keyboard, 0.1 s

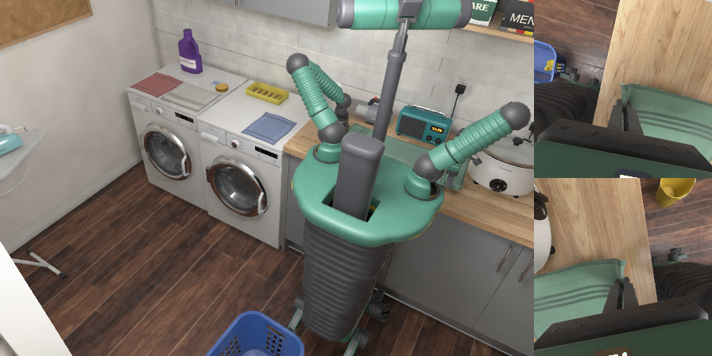R 821 1228 1378, 4 100 1, -52 3 -86, 6. L 354 1228 1656, -1 100 4, 51 -3 86, 6. Base. Camera 2205, 1 66 75, 100 -1 0

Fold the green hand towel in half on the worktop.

R> a1 r20 s6 k1 l2 x1 L> d1 r19 s4 i1 j2 x1
